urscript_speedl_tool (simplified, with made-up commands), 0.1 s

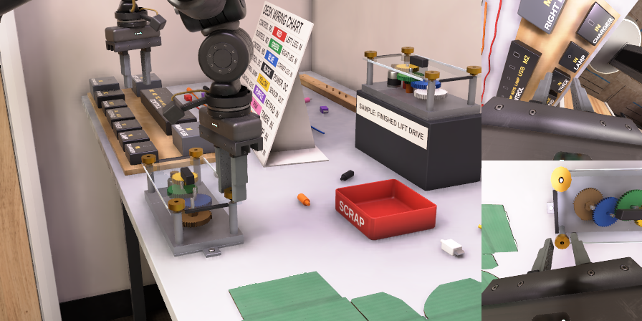R -26 380 904, 0 100 0, -51 0 86, 32. L -240 318 1390, 0 100 0, -81 0 -59, 35. Base. Camera 1272, -1 35 94, 100 3 0

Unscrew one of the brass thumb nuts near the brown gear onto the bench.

right: speedl(in_tool([0.000, 0.000, 0.000, -0.01, 0.01, 2.00]), a=5)
right: rq_move(180)
left: speedl(in_tool([0.000, 0.000, 0.000, 0.00, 0.00, 0.00]), a=5)
left: rq_move(174)
set_base([0.000, 0.000, 0.00])
